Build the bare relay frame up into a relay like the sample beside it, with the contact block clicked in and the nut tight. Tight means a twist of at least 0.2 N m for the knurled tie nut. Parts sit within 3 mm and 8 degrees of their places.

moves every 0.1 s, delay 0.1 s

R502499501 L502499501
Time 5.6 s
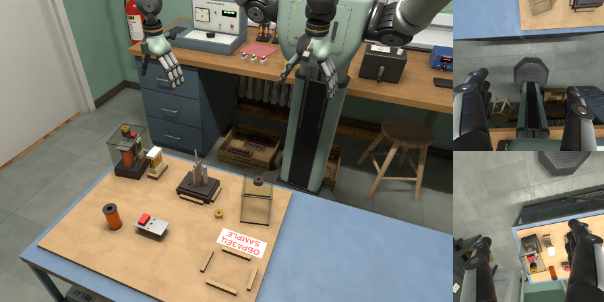C539 R450620495500600500586500450126t500425645i523574647m500574647r477574647e470529565 L564606454500600500414500550126t500576645i523426647m500426647r477426647e638522441

B501498500
B504492501
R500499500 L500500500 B508484503
B512476504
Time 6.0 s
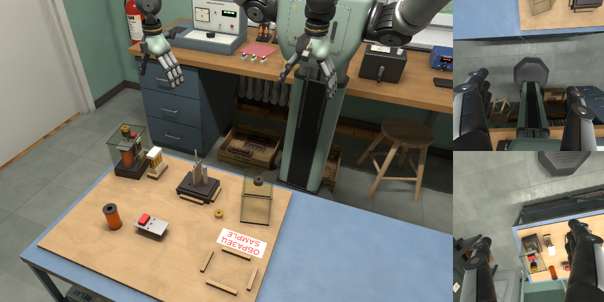C539 R448619494500600500587500450126t500425645i523574647m500574647r477574647e467529565 L562606454500600500413500550126t500576645i523426647m500426647r477426647e634522442

B515469505
B519463506
B522457508
B524451509
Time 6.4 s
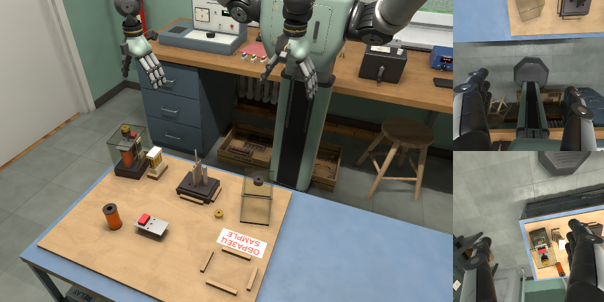C539 R430620492500600500587500452126t500425645i523574647m500574647r477574647e449529563 L545606454500600500412500548126t500576645i523426647m500426647r477426647e618522443

B526447509
B529443509
B531440510
B530439511
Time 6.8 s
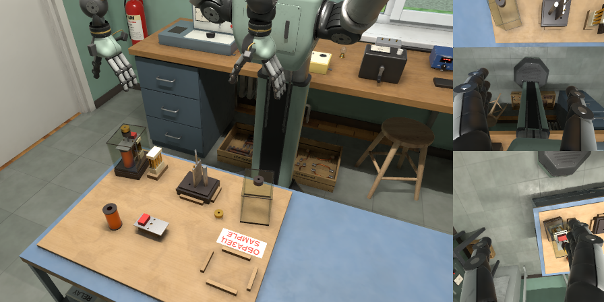C539 R404620489500600500589500454126t500425645i523574647m500574647r477574647e421529560 L520606455500600500411500546126t500576645i523426647m500426647r477426647e594522445

B531439511
B531438511
B530441510
B529441510
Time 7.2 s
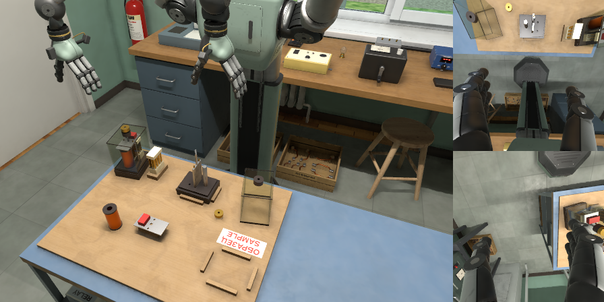C539 R376620484500600500590500457126t500425645i523574647m500574647r477574647e390529556 L493606454500600500410500543126t500576645i523426647m500426647r477426647e567522447

B527445509
B526448509
B524454508
B520460507
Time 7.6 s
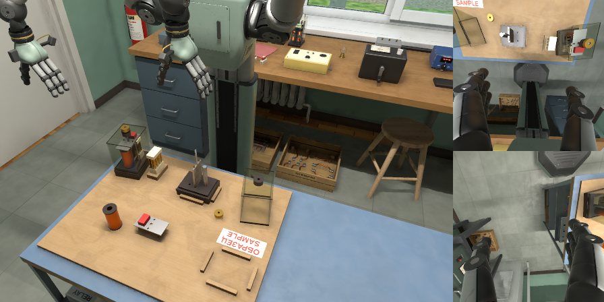C539 R352620480500600500591500460126t500425645i523574647m500574647r477574647e365529552 L470606452501600500408500540126t500576645i523426647m500426647r477426647e545522448

B517467506
B513474504
B510480503
B506488502
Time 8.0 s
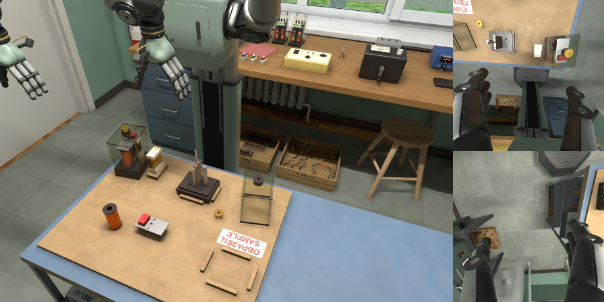C539 R340620477500600500592500461126t500425645i523574647m500574647r477574647e351529550 L458606451500600500408500539126t500576645i523426647m500426647r477426647e533522448

hold
hold
L504499501
hold
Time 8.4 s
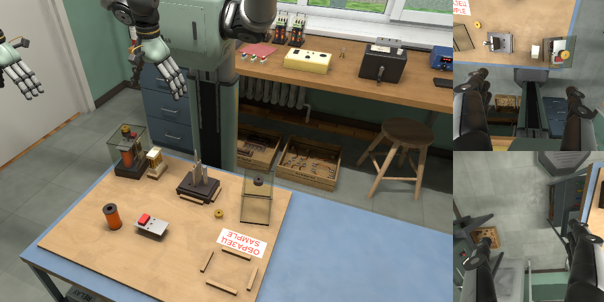C539 R340619477500600500592500461126t500425645i523574647m500574647r477574647e350529549 L458606451500600500408500539126t500576645i523426647m500426647r477426647e532522448

hold
hold
Li500498499r500498499
Li500490495r500490495
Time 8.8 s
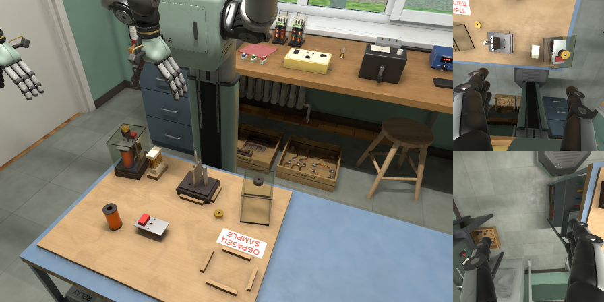C539 R339620477500600500592500461126t500425645i523574647m500574647r477574647e350529549 L457606451500600500408500539126t500576645i523426646m500426647r477426646e532522448

Li500486493r500486493
Li500481489r500481489
Li500485491r500485491
Li500488492r500488492
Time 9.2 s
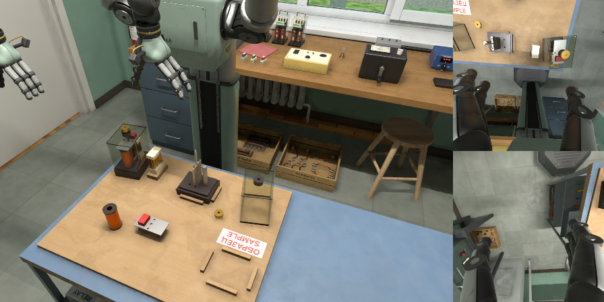C539 R339620477500600500592500461126t500425645i523574647m500574647r477574647e350529549 L457606451500600500408500539126t500576645i523406636m500426647r477406636e532522448

Li500491493r500491493
hold
hold
L500502496500498500500t500496500m500504500e497499501
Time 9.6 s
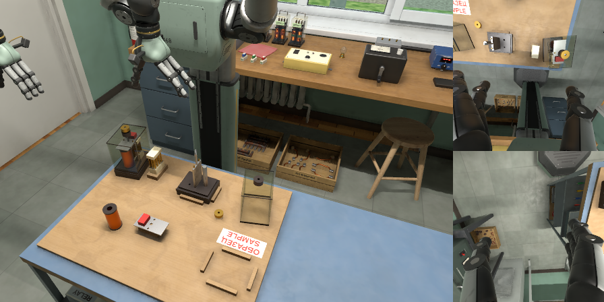C539 R339620477500600500592500461126t500425645i523574647m500574647r477574647e350529549 L457606451500600500408500539126t500576645i523398630m500426647r477398630e532522448

L496507489500494500500t500493500m500508500e493497502
L491514481500490500500t500490500m500510500e487501498
L487520474500487500500t500490500m500510500e482509492
L484524467500484501500t500491500m500510500
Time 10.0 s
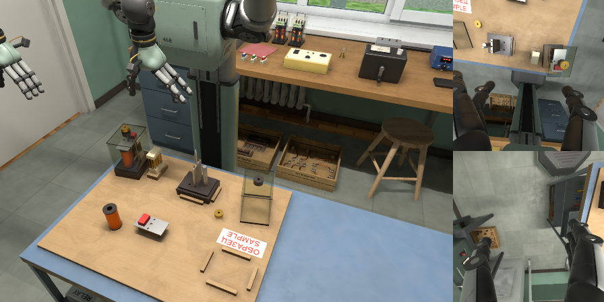C539 R339620477500600500592500461126t500425645i523574647m500574647r477574647e350529549 L453612443501600501403501526111t500565645i523398629m500437647r477398629e527523447

L482528463499481501500t500492500m500510500
L483529462499481500500t500494500m500511500
R502498501 L483530462499480500500t500494499m500510500
L482531462499480501500t500493499m500504500
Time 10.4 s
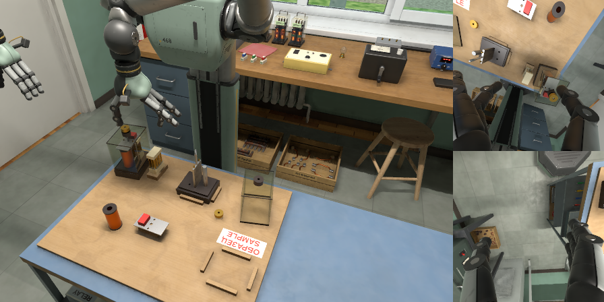C539 R339620476500600500592500461126t500425645i523574647m500574647r477574647e350529549 L445625426501600501400501497090t500557646i523398629m500450647r477398629e516532441

L481531461499480501500t500492500m500503500
L482530461499481501500t500498500
L483531461499481501500t500497500i500502502m500513499r500502502
L483531462499481500500t500501500i500500499m500501500r500500499
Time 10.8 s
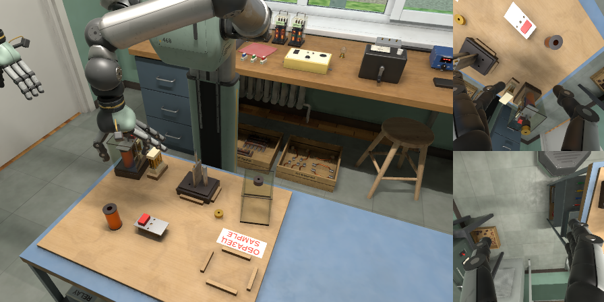C539 R339620477500600500592500461126t500425645i523574647m500574647r477574647e350529549 L436639409500600501405500468079t500552645i523398629m500455647r477398629e503545437

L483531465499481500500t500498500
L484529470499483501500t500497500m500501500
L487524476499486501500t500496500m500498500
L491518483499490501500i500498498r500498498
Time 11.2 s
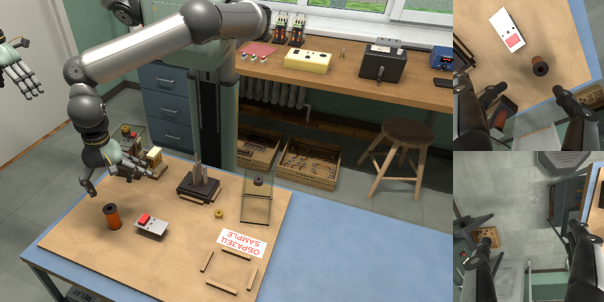C539 R339620476500600500592500461126t500425645i523574647m500574647r477574647e350529550 L429651395500600501417501445076t500550645i523401633m500457647r477401633e489559437

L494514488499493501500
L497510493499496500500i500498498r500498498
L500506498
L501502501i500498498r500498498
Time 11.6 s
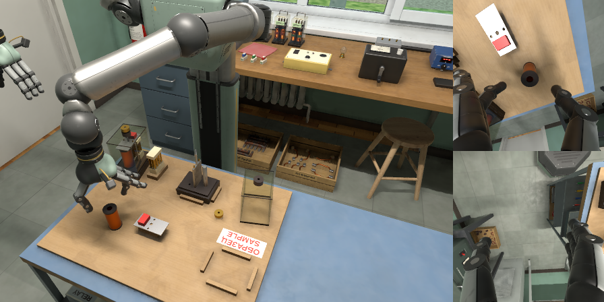C539 R339620477500600500592500461126t500425645i523574647m500574647r477574647e350529550 L426656391500600500421500439077t500549645i523403634m500454647r477403634e483565439

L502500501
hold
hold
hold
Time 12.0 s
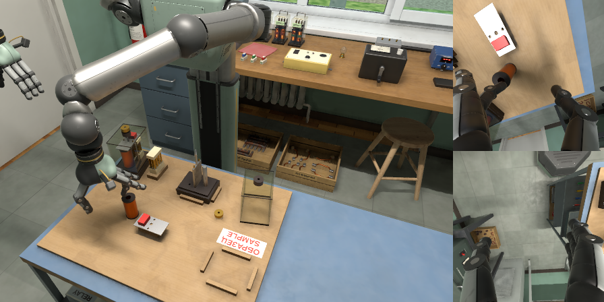C539 R339620477500600500592500461126t500425645i523574647m500574647r477574647e350529550 L426657391500600500421500439077t500549645i523404635m500454647r477404635e483565439

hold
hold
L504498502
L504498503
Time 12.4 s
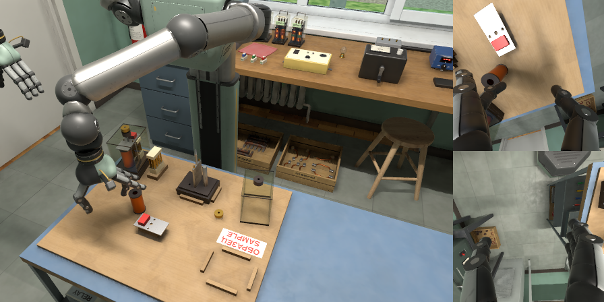C539 R339620477500600500592500461126t500425645i523574647m500574647r477574647e350529550 L426657391500600500420500439077t500549645i523405635m500454647r477405635e483565439

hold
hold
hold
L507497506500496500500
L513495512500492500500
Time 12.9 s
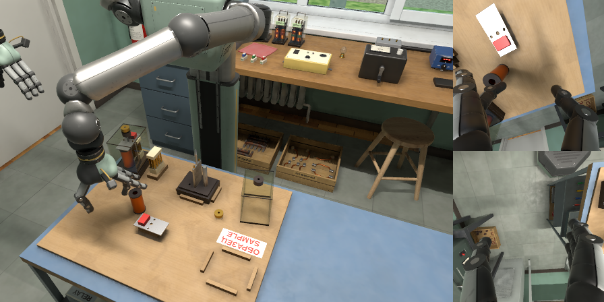C539 R339620477500600500592500461126t500425645i523574647m500574647r477574647e350529550 L427656392500600500421500439077t500549645i523405635m500454647r477405635e486564438

L520494517500487501500
L525495522500484501500
L525497522500484500500
L521499521501486500500
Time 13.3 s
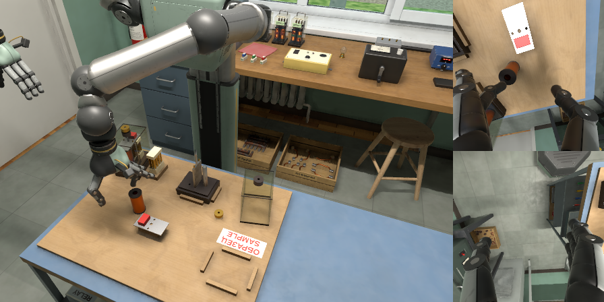C539 R339619477500600500592500461126t500425645i523574647m500574647r477574647e350529550 L435654399499600499435499424077t500549645i523405635m500454647r477405635e502560432

L515503516501490500500
L510506510500493500500
L506505505500496500500
L503503502
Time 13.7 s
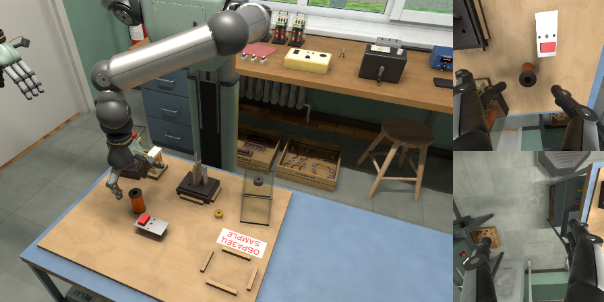C539 R339620477500600500592500461126t500425645i523574647m500574647r477574647e350529550 L441656405500600499447499415077t500549645i523405635m500454647r477405635e508561430

hold
L501500501
hold
hold
hold
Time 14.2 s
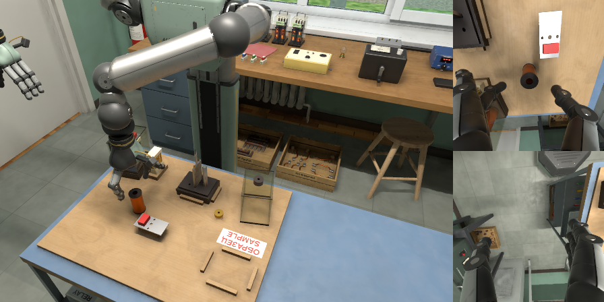C539 R339620477500600500592500461126t500425645i523574647m500574647r477574647e350529550 L441657405500600500447499415077t500549645i523405635m500454647r477405635e508561430

L501506501t500497500i500493494m500503500r500493494
L501513501501500500500t500494500m500507500
L501517500t500490500m500510500
L501518500t500490500m500511500
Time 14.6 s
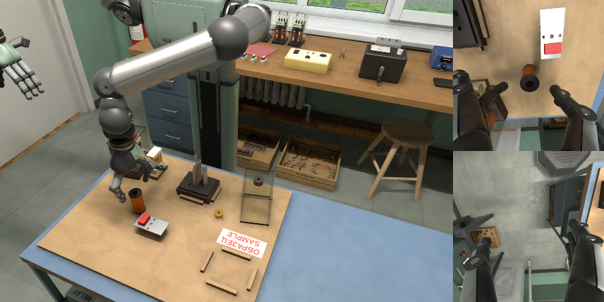C539 R339620477500600500592500461126t500425645i523574647m500574647r477574647e350529550 L441662405500600501447500415066t500544645i523400632m500460647r477400632e507564429

L501515501t500491500m500511500
L501509501t500491500m500511500
L501504501t500490500m500512500
Lt500488500m500511500
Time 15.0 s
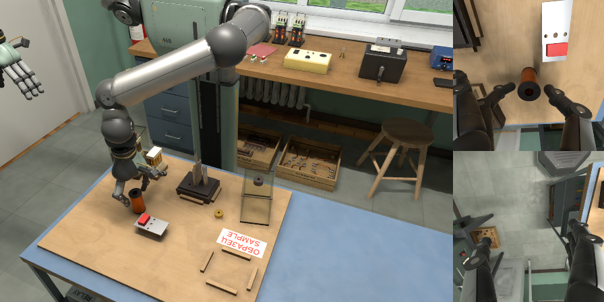C539 R339620477500600500592500461126t500425645i523574647m500574647r477574647e350529550 L441667405500600501447500415042t500533645i523400631m500473647r477400631e506567429

Lt500488500m500506500
Lt500494499m500501499
Lm500508498
Lt500491497i500501500m500518494r500501500
Lt500485495i500504503m500526490r500504503
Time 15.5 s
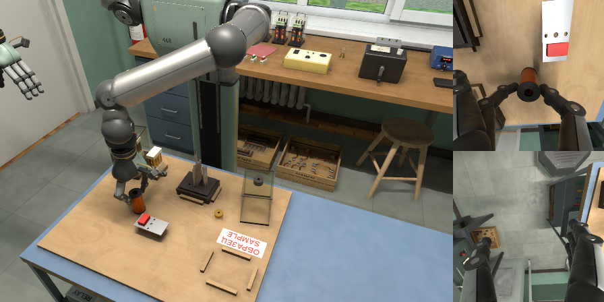C539 R339620477500600500592500461126t500425645i523574647m500574647r477574647e350529550 L441667405500600501447500415032t500527645i523400631m500477647r477400631e506567429

Lt500484494i500506505m500526489r500506505
Lt500483494i500505504m500526489r500505504
Li500503502r500503502
Li500503502r500503502
hold
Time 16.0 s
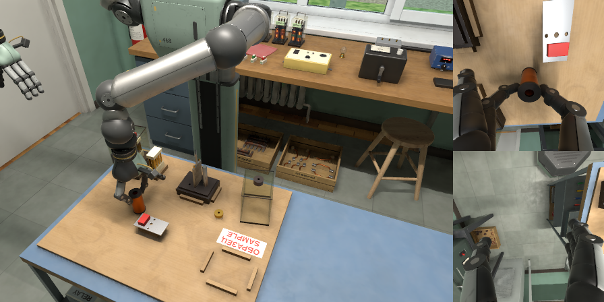C539 R339620477500600500592500461126t500425645i523574647m500574647r477574647e350529550 L441667405500600501447500415030t500526645i523410639m500478647r477410639e506567429

Li500503502r500503502
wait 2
L501493500
L502486500
L505478502
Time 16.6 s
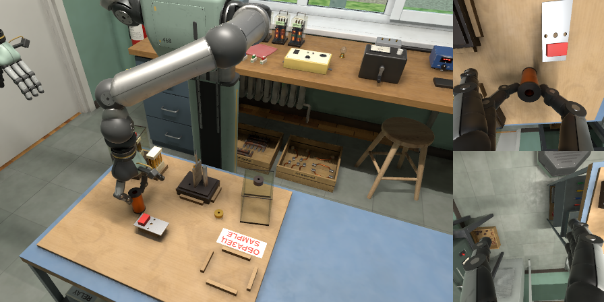C539 R339620476500600500592500461126t500425645i523574647m500574647r477574647e350529550 L441664405500600501447500415030t500526645i523412641m500478647r477412641e506566429

L510471504500498500500
L517463507500496500500e516469504
L524458509500495500500e523465505
L531457510500494500500e529464507
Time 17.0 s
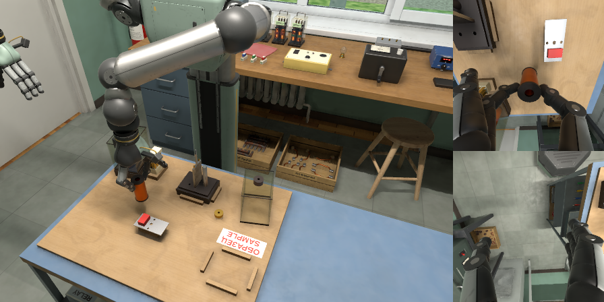C539 R339620476500600500592500461126t500425645i523574647m500574647r477574647e350529550 L447650408500600500451500413030t500526645i523412641m500478647r477412641e515554430

R502499501 L534460511500494500500e532469508
L536461512500494500500e533470511
L538461512501493500500e535470514
L539462513501492500500e535474515
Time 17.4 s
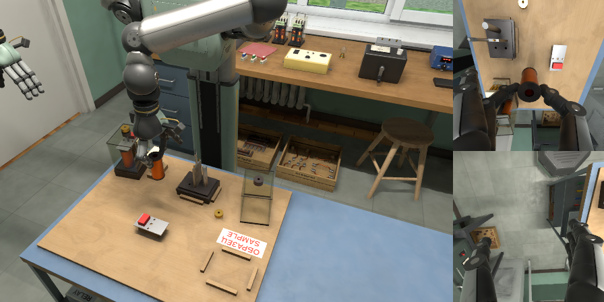C539 R339620477500600500592500461126t500425645i523574647m500574647r477574647e350529549 L462633412499600500460500408030t500526645i523412641m500478647r477412641e531540435

L540464513501492499500e535474519
L542470514500492499500e536480519
L544476515500491500500e540489517
L542495515501492500500
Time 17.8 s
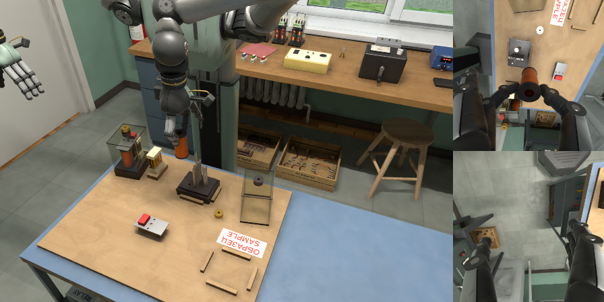C539 R339620477500600500592500461126t500425645i523574647m500574647r477574647e350529549 L480620418499600500472499404030t500526645i523412641m500478647r477412641e550532443

L537515513501493500500
L522527507500496499500
L508529503500498499500
L501523502
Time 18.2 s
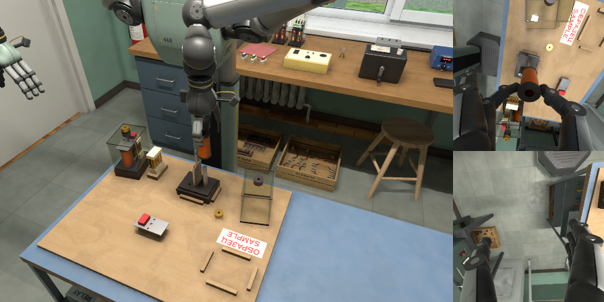C539 R340619476500600500592500461126t500425645i523574647m500574647r477574647e350529549 L491630421500600500479500402030t500526645i523412641m500478647r477412641e559538442

L500515502
L501508502
L502504502
hold
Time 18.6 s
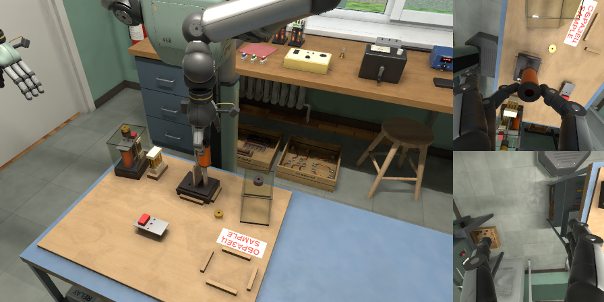C539 R339620477500600500592500461126t500425645i523574647m500574647r477574647e350529549 L491635422500600500479500402030t500526645i523412641m500478647r477412641e559541441

L501500501
hold
hold
hold
hold
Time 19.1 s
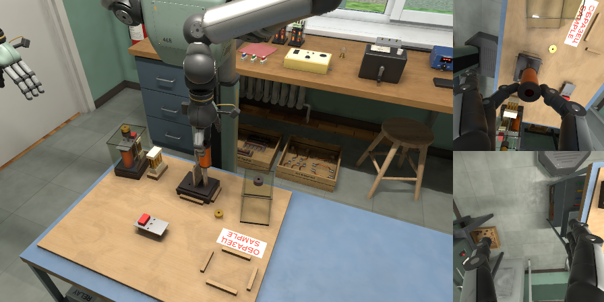C539 R340620477500600500592500461126t500425645i523574647m500574647r477574647e350529549 L491635422500600500479500402030t500526645i523412641m500478647r477412641e559541441

hold
hold
L500499502
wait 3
L499503502e496499499
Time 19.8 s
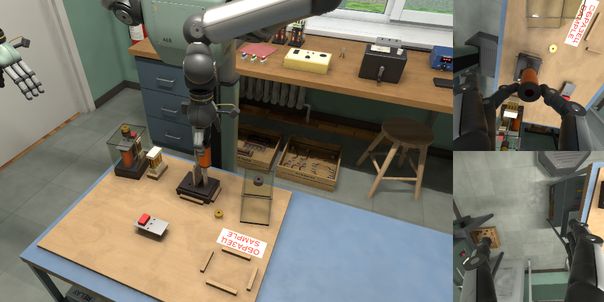C539 R339620476500600500592500461126t500425645i523574647m500574647r477574647e350529549 L490636422500600500479500402030t500526645i523412641m500478647r477412641e559541441

L498507503501500501500e496501498
L499506502
L500505501
L501504501
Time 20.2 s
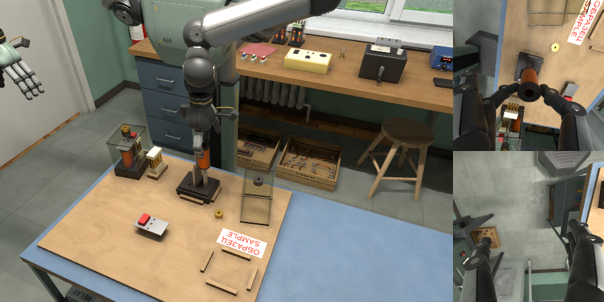C539 R339620476500600500592500461126t500425645i523574647m500574647r477574647e350529549 L490638423499600501479501402030t500526645i523412641m500478647r477412641e558542440

L501503501
L501503501
L501503502
L500501502
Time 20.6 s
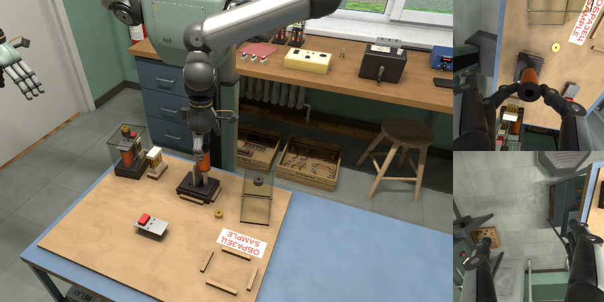C539 R340620476500600500592500461126t500425645i523574647m500574647r477574647e350529549 L490641423499600501479501402030t500526645i523412641m500478647r477412641e558543439

L500499501
hold
hold
hold
L501504501
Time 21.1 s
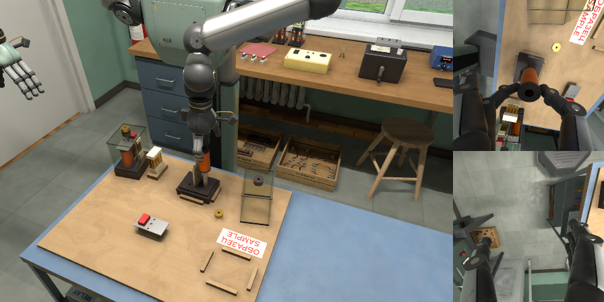C539 R340620476500600500592500461126t500425645i523574647m500574647r477574647e350529549 L490641423499600501479501402030t500526645i523412641m500478647r477412641e558543439

L501511501
L500519501
L500525502
L500528502e495522489
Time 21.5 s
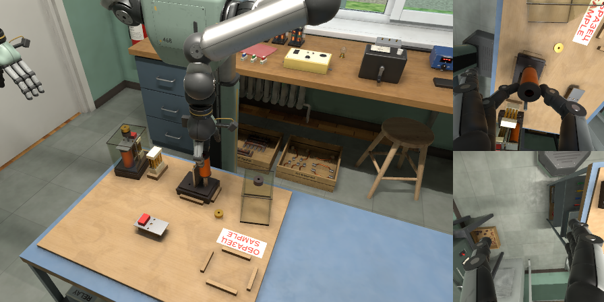C539 R340620476500600500592500461126t500425645i523574647m500574647r477574647e350529549 L490649423499600501479501402030t500526645i523412641m500478647r477412641e556547437

L500527502e496522490
L500519502e497516493
L500509502
L500503502
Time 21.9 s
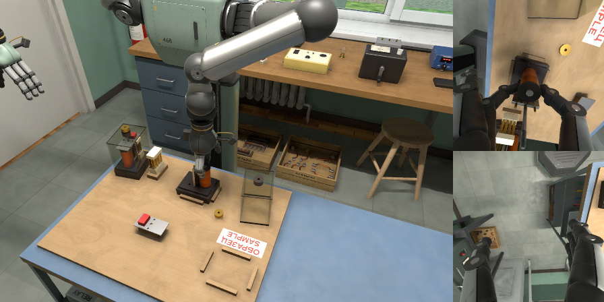C539 R340619476500600500592500461126t500425645i523574647m500574647r477574647e350529549 L490658423499600501479501402030t500526645i523412641m500478647r477412641e556554434

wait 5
Lt500491498m500513496
Lt500499500m500501500
Lt500501500m500499500
L500498501
L500491501t500501500
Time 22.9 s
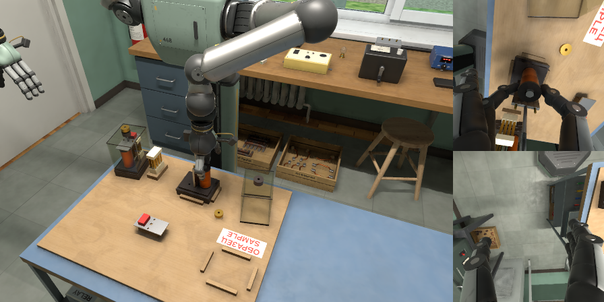C539 R340620476500600500592500461126t500425645i523574647m500574647r477574647e350529549 L490658423499600501479501402034t500528645i523412641m500477647r477412641e556554434

L499482502m500499500
L491476507500501500500t500505500i500499499m500495500r500499499
L482474512500502500500t500509499i500492495m500490499r500492495
L470479517500504499500t500511500i500491493m500488500r500491493
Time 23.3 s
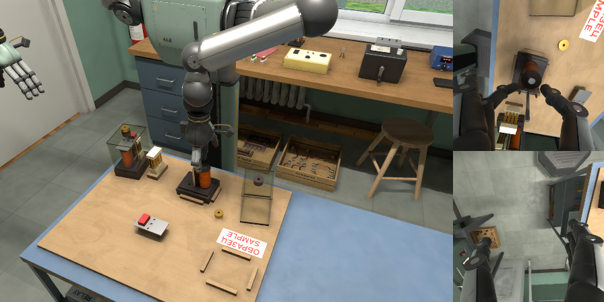C539 R340619477500600500592500461126t500425645i523574647m500574647r477574647e350529549 L485649425499600501478501403043t500532645i523411639m500472647r477411639e554549435

L461486521500505499500t500511500i500490492m500488500r500490492e461487495
L458493523500505500500t500511500i500492493m500489500r500492493e457489496
L458497524499506500500t500512500i500494495m500489500r500494495
L458501524500506500500t500512500i500496497m500488500r500496497
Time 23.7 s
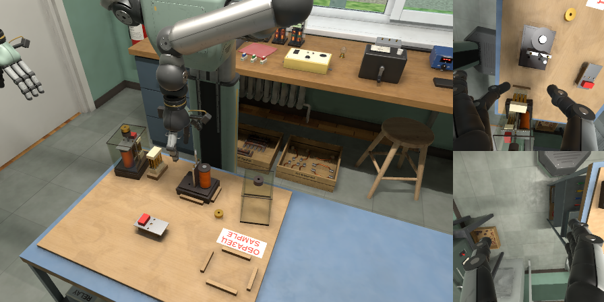C539 R339620476500600500592500461126t500425645i523574647m500574647r477574647e350529549 L467646435500600500469500405070t500545645i523400631m500458647r477400631e535545433

L460503522500505501500t500511500m500489500
L465505520500504501500t500507500
L472506515500504501500t500503500
L481507511
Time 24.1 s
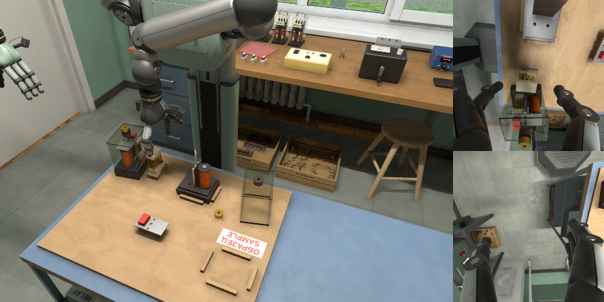C539 R339620477500600500592500461126t500425645i523574647m500574647r477574647e350529549 L451648443500600500463500407089t500554645i523398629m500448647r477398629e519546433

L488507508500502500500e483502501
L495506505
L499503502
hold
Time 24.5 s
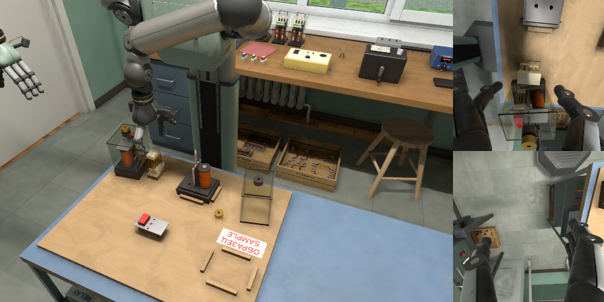C539 R339620477500600500592500461126t500425645i523574647m500574647r477574647e350529549 L448650445500600501462501408089t500554645i523398629m500447647r477398629e514547433

L501500500
hold
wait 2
L502506501t500496500m500503500
L503512500499500501500t500493500m500507500
